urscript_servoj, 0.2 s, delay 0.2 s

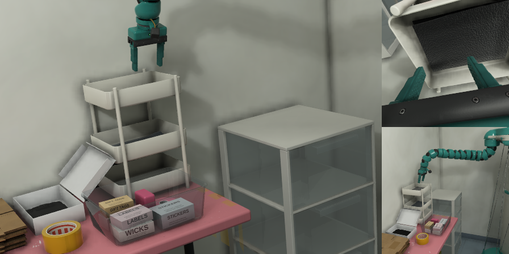R joints 44 32 -20 1 -7 -28 41, 811 -404 398, 20 -20 -96, 70 71 0, 75. Torso joints 882. Camera 214 1314 679, 26 -93 -26, -97 -24 -10
servoj([0.7736, 0.5599, -0.3549, 0.0092, -0.1179, -0.4926, 0.7175])
rq_move(80)
set_torso([0.882])

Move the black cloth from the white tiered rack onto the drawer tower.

servoj([0.7274, 0.5464, -0.3196, -0.0081, -0.1450, -0.4591, 0.7072])
